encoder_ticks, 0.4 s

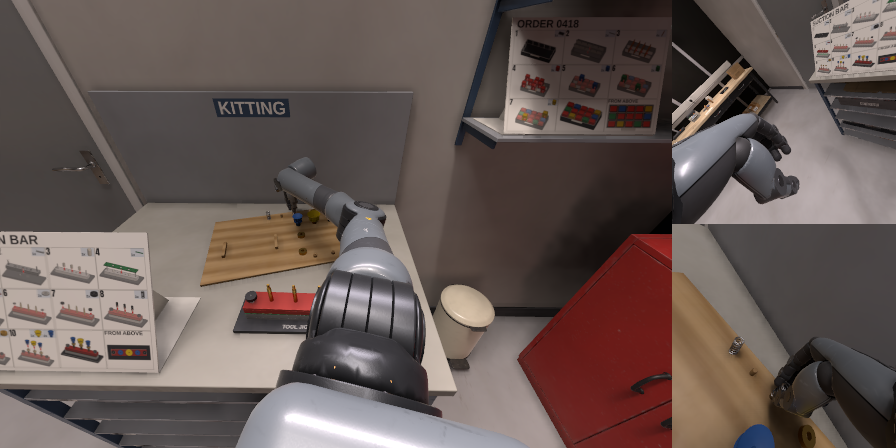R joints 3 73 7 53 60 -51 16, 415 -839 897, 0 0 -100, 66 -75 0, 6, tips 17 35 124, 24 57 125, 6 59 124, -13 41 58. L joints 76 126 -60 142 105 -51 25, 450 300 1128, 0 0 -100, -96 29 0, 32, tips 17 -22 124, 26 -71 124, 6 -71 124, -13 -40 67. Torso joints 646. Base. Head -77 36. Camera 69 -85 1416, 18 -78 -59, -98 -22 0
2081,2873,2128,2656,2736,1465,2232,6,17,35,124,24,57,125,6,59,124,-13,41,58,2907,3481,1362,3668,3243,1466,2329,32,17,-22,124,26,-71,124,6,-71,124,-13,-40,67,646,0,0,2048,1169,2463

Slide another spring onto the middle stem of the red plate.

1996,2909,2220,2735,2810,1420,2150,0,18,44,121,24,52,124,6,56,123,-13,42,57,2908,3482,1362,3668,3244,1467,2328,32,17,-22,124,26,-71,124,6,-71,124,-13,-40,66,646,0,0,2048,1169,2463
